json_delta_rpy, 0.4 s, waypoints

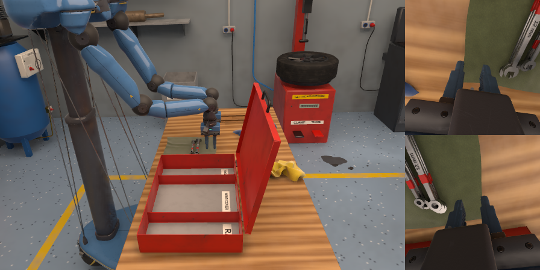R 556 -51 62, 0 1 -100, 100 0 0, 28. L 559 100 60, -1 0 -100, -100 -2 1, 28. Base. Camera 638 -1436 834, -8 89 -45, 100 7 -4

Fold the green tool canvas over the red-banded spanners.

{"right": {"position": {"x": 0.1, "y": 0.1, "z": -6.7}, "rotation": {"roll": -0.3, "pitch": 0.0, "yaw": 0.5}}, "left": {"position": {"x": -0.7, "y": 0.2, "z": -3.6}, "rotation": {"roll": 0.1, "pitch": 0.0, "yaw": -0.3}}, "base": {"forward": 0.0, "left": -0.1, "turn_left": 0.0}}
